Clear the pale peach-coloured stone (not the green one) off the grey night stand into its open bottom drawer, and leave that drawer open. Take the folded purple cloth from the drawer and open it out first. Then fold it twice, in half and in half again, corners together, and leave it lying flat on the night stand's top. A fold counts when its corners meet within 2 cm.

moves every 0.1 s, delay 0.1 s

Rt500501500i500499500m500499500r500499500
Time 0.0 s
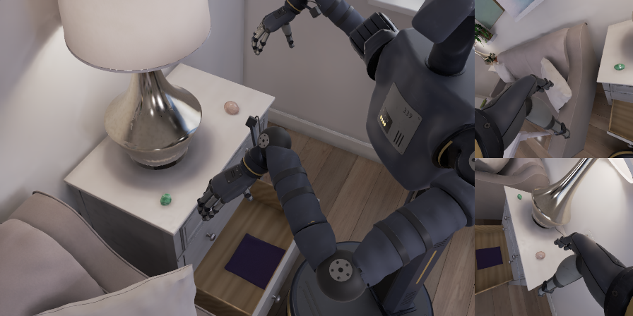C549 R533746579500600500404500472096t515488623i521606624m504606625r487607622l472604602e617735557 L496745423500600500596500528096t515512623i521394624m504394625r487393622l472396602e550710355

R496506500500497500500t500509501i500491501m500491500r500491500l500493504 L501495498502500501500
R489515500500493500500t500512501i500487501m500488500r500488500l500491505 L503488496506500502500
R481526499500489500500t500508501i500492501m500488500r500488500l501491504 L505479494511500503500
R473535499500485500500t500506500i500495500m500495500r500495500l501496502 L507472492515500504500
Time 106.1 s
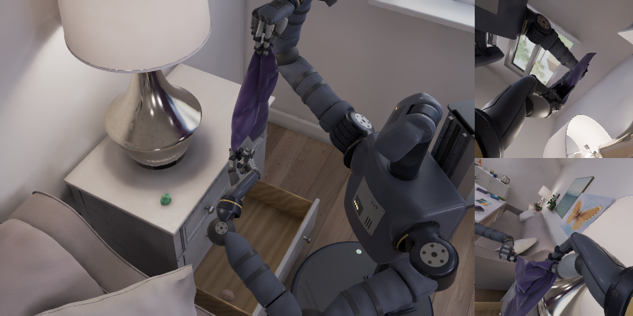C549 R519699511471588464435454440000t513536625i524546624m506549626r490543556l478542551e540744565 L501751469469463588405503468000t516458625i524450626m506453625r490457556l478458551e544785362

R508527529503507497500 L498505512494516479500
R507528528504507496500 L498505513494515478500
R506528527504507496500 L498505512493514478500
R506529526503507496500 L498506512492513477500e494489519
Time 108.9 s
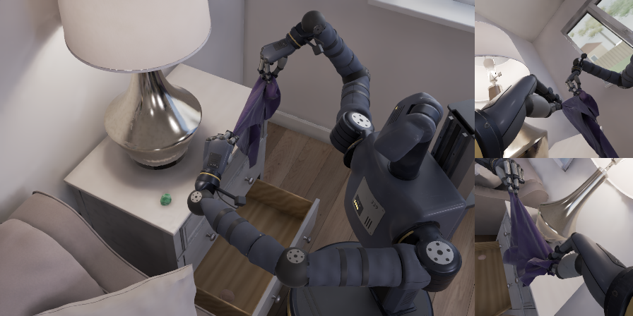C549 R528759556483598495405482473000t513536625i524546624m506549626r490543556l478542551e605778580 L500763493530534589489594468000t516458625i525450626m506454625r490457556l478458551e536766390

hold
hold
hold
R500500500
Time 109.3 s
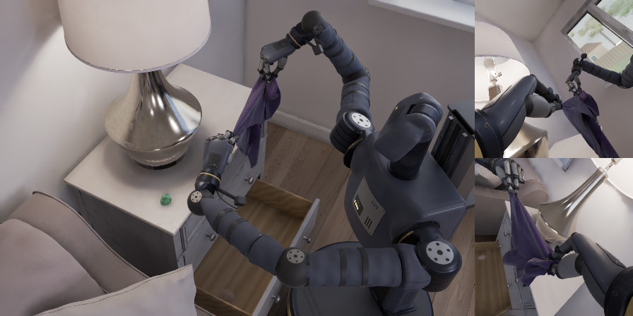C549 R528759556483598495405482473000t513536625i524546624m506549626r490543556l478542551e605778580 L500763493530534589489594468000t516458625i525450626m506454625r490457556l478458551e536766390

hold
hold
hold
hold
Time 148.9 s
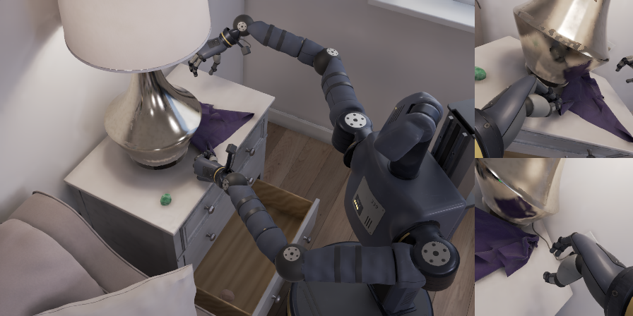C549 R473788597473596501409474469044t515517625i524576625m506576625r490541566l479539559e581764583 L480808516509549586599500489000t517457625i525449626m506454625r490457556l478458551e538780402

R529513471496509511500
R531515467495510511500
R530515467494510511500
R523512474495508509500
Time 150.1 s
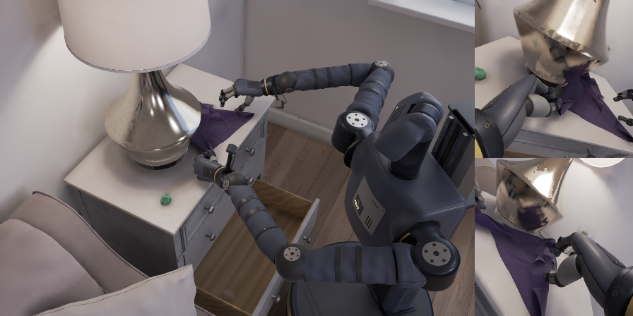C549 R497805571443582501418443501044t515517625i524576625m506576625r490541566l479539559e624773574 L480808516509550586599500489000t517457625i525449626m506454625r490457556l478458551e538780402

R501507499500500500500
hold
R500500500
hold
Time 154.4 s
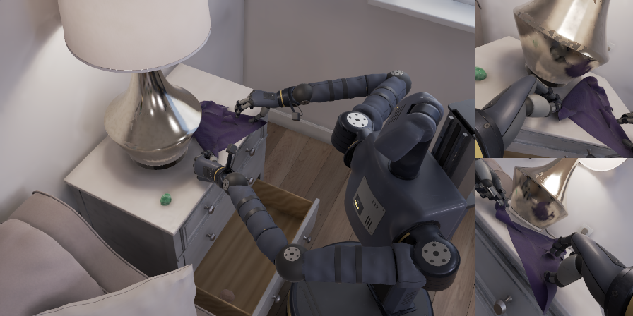C549 R511811565442582501418442502042t515519624i524576625m506576625r490541566l479539559e636774566 L480808516509549586599500489000t517457625i525449626m506454625r490457556l478458551e538780402

Rt501492501
Rt501491500
hold
Re498494502
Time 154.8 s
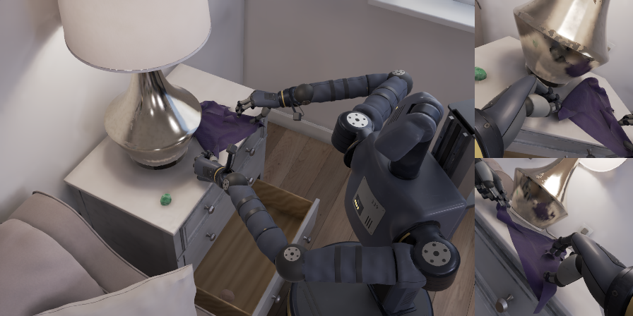C549 R511811565443582501418443502043t515519624i524576625m506576625r490541566l479539559e637773566 L480808516509549586599500489000t517457625i525449626m506454625r490457556l478458551e538780402

hold
Rt501491501
hold
hold
Rt501491501
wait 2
Rt501490500
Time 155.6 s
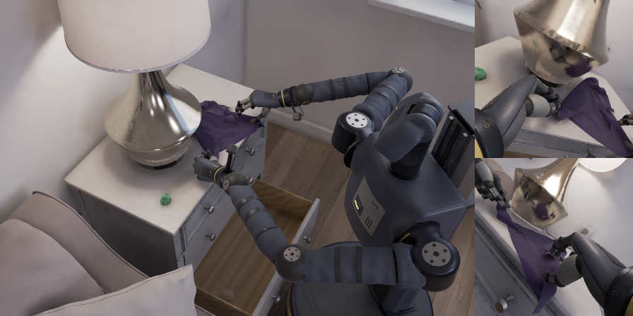C549 R511811565442582501418442501044t515518624i524576625m506576625r490541566l479539559e637771566 L480808516509549586599500489000t517457625i525449626m506454625r490457556l478458551e538780402

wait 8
Re500495501
Rt501490501e499491502
Re498492502
Re499492502
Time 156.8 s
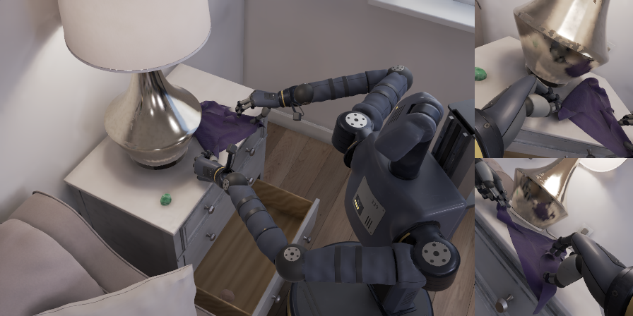C549 R511811565443582501418442501044t515518624i524576625m506576625r490541566l479539559e636768567 L480808516509549586599500489000t517457625i525449626m506454625r490457556l478458551e538780402

hold
Re498495502
hold
Re498496501 Le500500500
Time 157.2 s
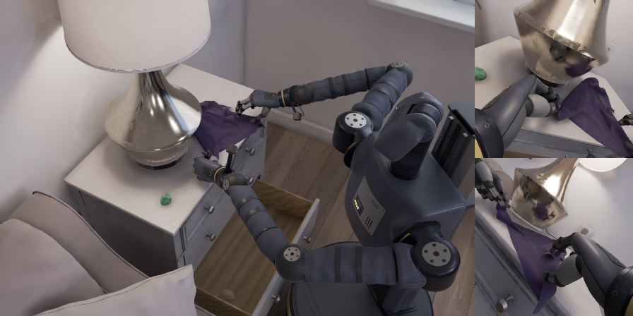C549 R511811565443582501418443502044t515518625i524576625m506576625r490541566l479539559e635765568 L480808516509549586599500489000t517457625i525449626m506454625r490457556l478458551e538780402

hold
R500504500t500490500e498496501
Re498497501
hold
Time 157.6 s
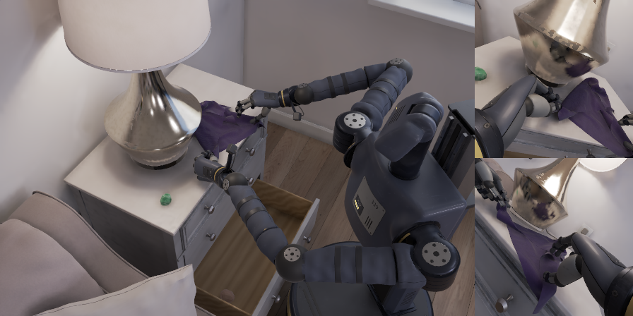C549 R511811565443582501418442502043t515518625i524576625m506576625r490541566l479539559e634762568 L480808516509549586599500489000t517457625i525449626m506454625r490457556l478458551e538780402

Rt500489500e499497501
hold
R500503500t500488500e496494502
Re496493502
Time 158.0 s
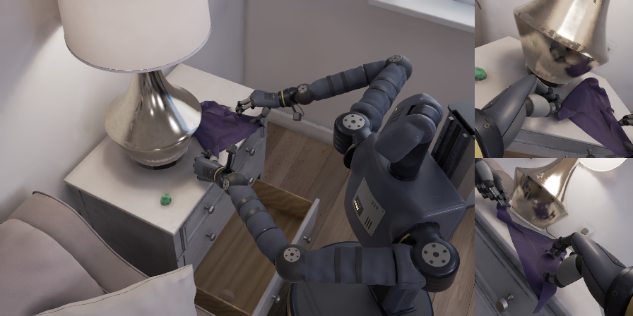C549 R511811565443582501418443502043t515518624i524576625m506576625r490541566l479539559e634760568 L480808516509549586599500489000t517457625i525449626m506454625r490457556l478458551e538780401

Re496492502
Re494491502
Re495490502
R501499500t499483500i500505500m500505500e497491500
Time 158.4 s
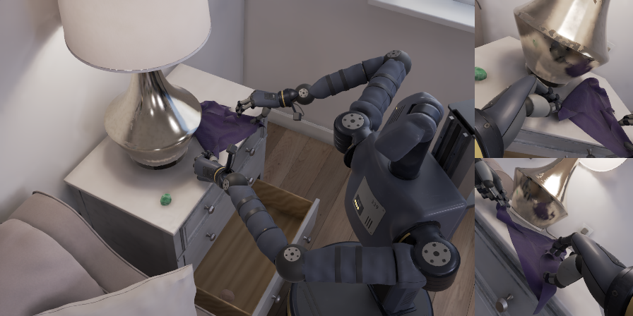C549 R511811565442582501418442502044t515517624i524576625m506576625r490541566l479539559e632755569 L480808516509549586599500489000t517457625i525449626m506454625r490457556l478458551e538780402

R502490501501499502500t499482500e505497496
R505486503503499505500t499484500e514505492
R509490506504500508500e517509490
R512496507504500509500t500507500e507491493
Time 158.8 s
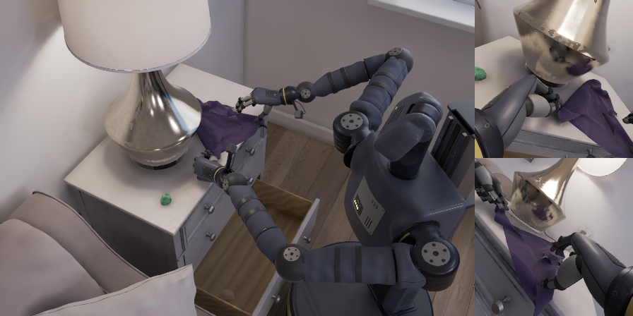C549 R512807566440580502420440500064t515501624i524581625m506581625r490541566l479539559e634753568 L480808516509549586599500489000t517457625i525449626m506454625r490457556l478458551e538780402

R514499507505499509500t501512500e495471497
R516500507506499510500e490467499
R517502507505499511500t500506500e491479500
R516505507505499511500e491491503
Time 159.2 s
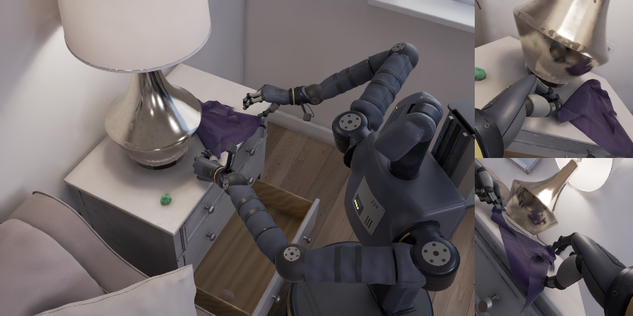C549 R518806569429570508430429494056t515510624i524581625m506581625r490541566l479539559e634744565 L480808516509549586599500489000t517457625i525449626m506454625r490457556l478458551e538780402

R512508503506499510500e492501506
R509512499506500510500e491509509
R508514498506500511500e489514511
R508514498506499511500e487514512
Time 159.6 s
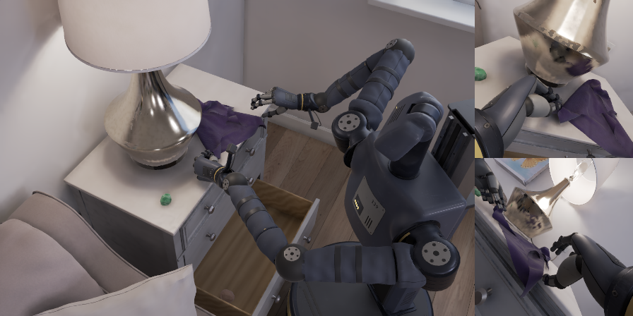C549 R524809571418557513442420487054t515512624i524581625m506581625r490541566l479539559e630743568 L480808516509549586599500489000t517457625i525449626m506454625r490457556l478458551e538780402

R508514497505499510500e483513513
R507514496505499510500e482515513
R506515496506500510500e481517513
R505516496505500509500e477519513
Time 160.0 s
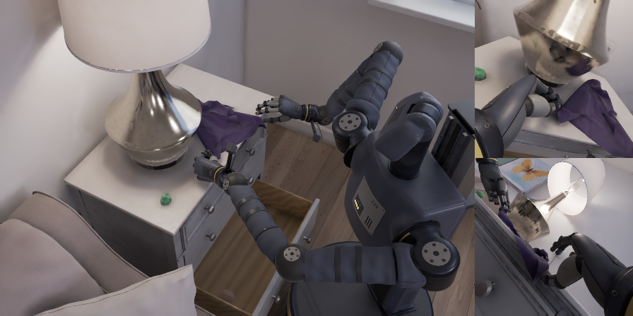C549 R527814569410541516456413479054t515512624i524581625m506581625r490541566l479539559e623750573 L480808516509549586599500489000t517457625i525449626m506454625r490457556l478458551e538780402

R502513494504499508500e454507518
R499509493504499507500e418496521
R498508492503500504500e414496515
R495505490e451503505
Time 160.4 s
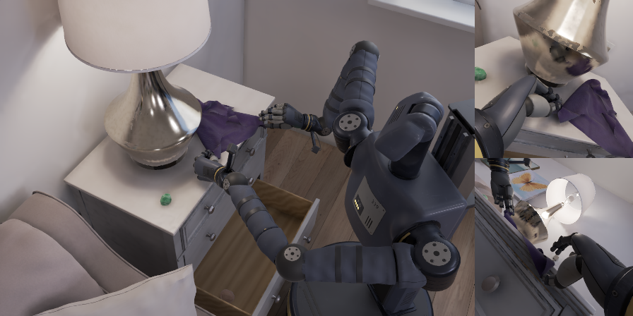C549 R528819567405528517468409472054t515512624i524581625m506581625r490541566l479539559e602753581 L480808516509550586599500489000t517457625i525449626m506454625r490457556l478458551e538780402

R495500491
hold
hold
hold
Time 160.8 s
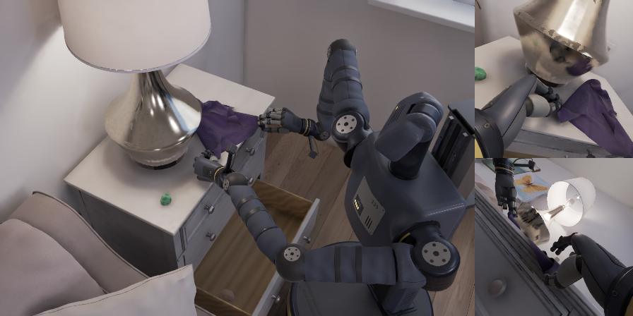C549 R527820564405526518469409471054t515512624i524581625m506581625r490541566l479539559e589754582 L480808516509549586599500489000t517457625i525449626m506454625r490457556l478458551e538780402

hold
R500501499504501501500t500503500i500497500m500497500
R500501499508501501500t500505500i500495500m500495500
R500502500512502500500
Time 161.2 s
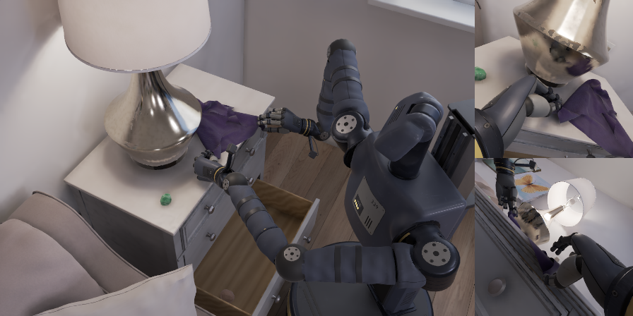C549 R526820564405526519469410469053t515513624i524580625m506580625r490541566l479539559e589754582 L480808516509549586599500489000t517457625i525449626m506454625r490457556l478458551e538780402

R500502500515502500500t500508499i500496499m500497499r500500499
R500502499516502501500t500501500i500499500m500499500r500499500
R500503499517503501500t500506500i500496500m500496500r500500499l500500499
R500503499517503501500t500498501i500501501m500501501r500500501l500500501
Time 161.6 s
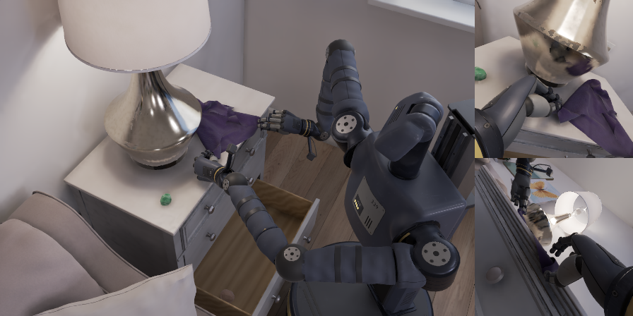C549 R526821564406520527469418452041t515520624i524575625m506576625r490540565l479539559e588755582 L480808516509549586599500489000t517457625i525449626m506454625r490457556l478458551e538780402

R500503500517503501500
R501503500516503501500i500502500m500502500l500500501
R500502500516502501500t500498500e501502500
R500502500517502500500
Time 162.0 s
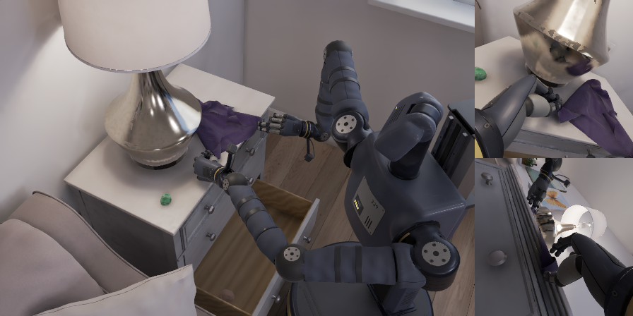C549 R527822564407510536467432434043t515518625i524576626m506576625r490540566l479539560e586756582 L480808516509549586599500489000t517457625i525449626m506454625r490457556l478458551e538780402

R500503500517503500500
R500503500516503501500
R500503500516502501500
R500503500517502501500
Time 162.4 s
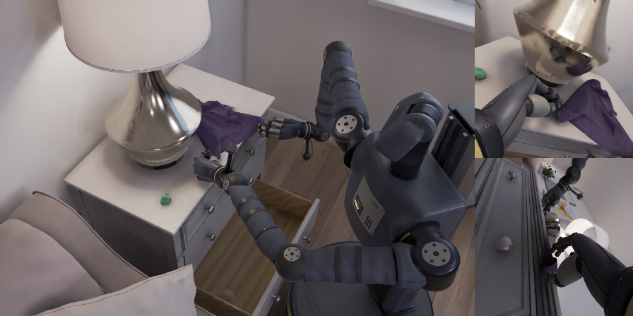C549 R527823565409500541465451420044t515517625i524576625m506576625r490540566l479539560e586756583 L480808516509549586599500489000t517457625i525449626m506454625r490457556l478458551e538780402

R500503500517503501500
R500502500515503500500
R500502500514502500500
R501502500511502501500
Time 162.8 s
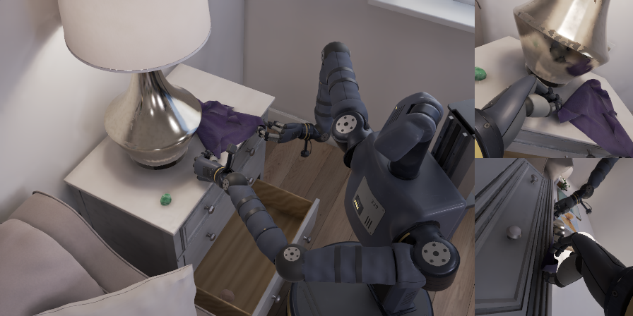C549 R526824565410488543462472412044t515517625i524576625m506576625r490540566l479539560e585757583 L480808516509549586599500489000t517457625i525449626m506454625r490457556l478458551e538780402

R500502500507501500500e494500500
R500500500504501500500
R500500500
hold
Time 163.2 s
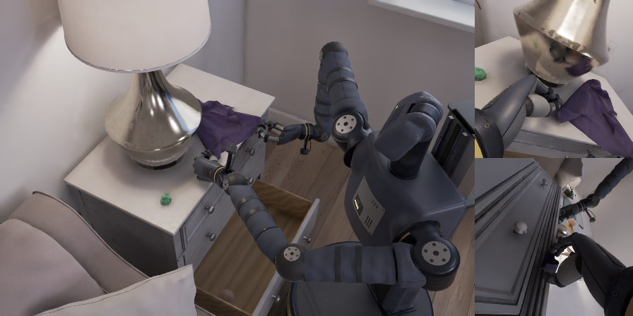C549 R527824565411482543460483410044t515517625i524576625m506576625r490540566l479539560e583757583 L480808516509549586599500489000t517457625i525449626m506454625r490457556l478458551e538780402

hold
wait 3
R501501502t500505500i500496500m500496500
R502502504t500506500i500495500m500495500e491502499
R502502504t500506500i500495500m500495500e489502499
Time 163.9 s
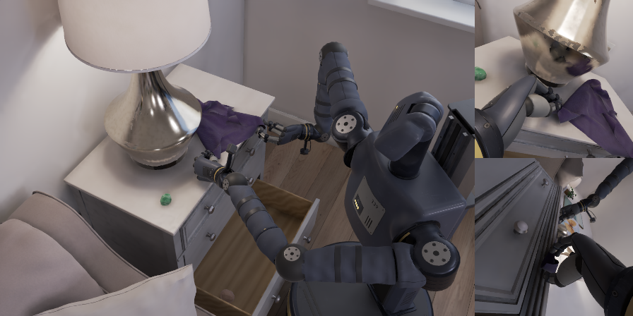C549 R527824565411482543460483410042t515518625i524575625m506575625r490540566l479539560e583757583 L480808516509549586599500489000t517457625i525449626m506454625r490457556l478458551e538780402

R502502503t500505500i500495500m500495500e494500500
R501500502t500505500i500495500m500495500e497500500
Rt500505500i500495500m500495500e498500500
Rt500505500i500495500m500495500
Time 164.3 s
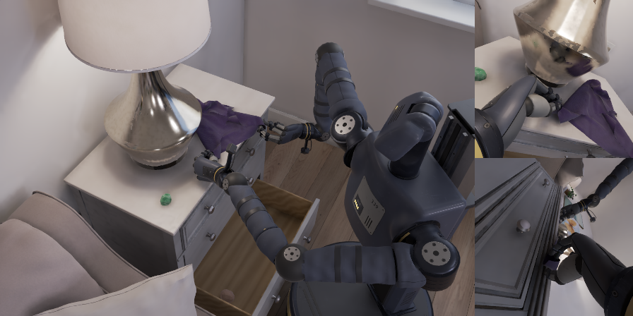C549 R528825567411482543460483410028t515525625i524568625m506568625r490540566l479539560e579758582 L480808516509549586599500489000t517457625i525449626m506454625r490457556l478458551e538780402

Rt500505500i500495500m500495500
Rt500505500i500495500m500495500
Rt500506500i500495500m500495500
Rt500506500i500495500m500495500
